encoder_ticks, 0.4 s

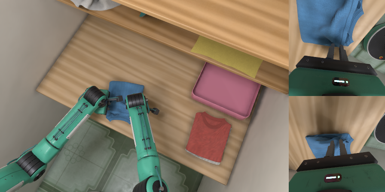R joints 57 -3 -68 39 52 -68 -70, 725 28 71, 13 12 -98, -93 -33 -16, 17. L joints 29 1 -15 71 7 -89 -57, 679 164 70, 17 -1 -99, -93 -32 -15, 17. Torso joints 823. Base. Camera 410 -214 1265, 31 19 -93, 46 -89 -2
2693,2018,1274,2493,2641,1279,1247,17,2377,2060,1878,2854,2123,1038,1395,17,823,0,0,2048

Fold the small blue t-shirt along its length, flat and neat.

2673,2012,1274,2469,2638,1299,1233,17,2362,2058,1876,2833,2126,1062,1396,17,823,0,0,2048
